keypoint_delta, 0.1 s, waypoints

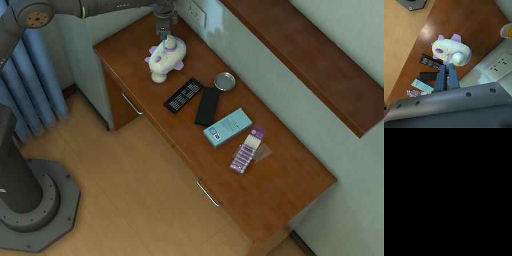R -34 1468 1092, 0 100 0, 0 0 100, 7. Camera 1701, 4 89 45, 100 -4 0

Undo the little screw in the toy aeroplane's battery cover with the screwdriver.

R500500500495499508505499492
